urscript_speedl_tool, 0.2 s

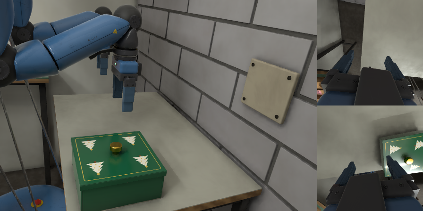R -74 276 683, 0 100 -1, 39 -1 -92, 94. L -219 304 1097, 0 100 0, 35 0 -94, 94. Base. Camera 437, 4 38 92, 99 -12 0

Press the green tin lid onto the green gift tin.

speedl(in_tool([0.016, -0.035, -0.001, 0.00, 0.00, 0.00]), a=5) # right
rq_move(0) # right
speedl(in_tool([0.000, 0.000, 0.000, 0.00, 0.00, 0.00]), a=5) # left
rq_move(0) # left
set_base([0.000, 0.000, 0.00])
